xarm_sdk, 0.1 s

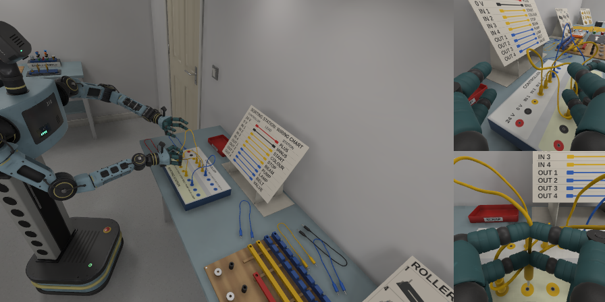R 658 111 135, 87 49 -7, 49 -87 1, 0, tips 19 -5 108, 19 6 109, -19 6 109, -19 -6 109. L 618 251 194, 86 -50 -7, -50 -86 0, 84, tips 19 50 131, 19 -50 131, -19 -50 131, -19 50 131. Base. Camera 805 -862 862, 6 81 -58, 100 -1 9
right.set_servo_cartesian([658.2, 110.6, 134.9, 175.4, -86.2, 34.0])
right.set_gripper_position(0)
right.move_thumb(18.5, -5.1, 108.2)
right.move_index(18.6, 5.5, 108.7)
right.move_middle(-18.6, 6.0, 108.6)
right.move_ring(-18.6, -6.3, 109.2)
left.set_servo_cartesian([617.8, 250.8, 193.5, 177.7, -85.9, -28.0])
left.set_gripper_position(641)
left.move_thumb(18.6, 50.3, 131.1)
left.move_index(18.6, -50.1, 130.6)
left.move_middle(-18.6, -49.9, 131.2)
left.move_ring(-18.6, 50.2, 131.3)
base.move(0.0, 0.0, 0.0)

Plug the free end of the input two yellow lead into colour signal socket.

right.set_servo_cartesian([666.9, 115.8, 132.9, 176.3, -86.0, 33.0])
right.set_gripper_position(4)
right.move_thumb(18.5, 7.0, 97.2)
right.move_index(18.6, -12.3, 90.5)
right.move_middle(-18.6, -12.7, 89.7)
right.move_ring(-18.6, 12.7, 89.2)
left.set_servo_cartesian([618.6, 254.9, 197.8, 178.9, -86.0, -29.2])
left.set_gripper_position(640)
left.move_thumb(18.6, 50.5, 131.1)
left.move_index(18.6, -49.9, 131.3)
left.move_middle(-18.6, -49.7, 131.5)
left.move_ring(-18.6, 49.9, 131.4)
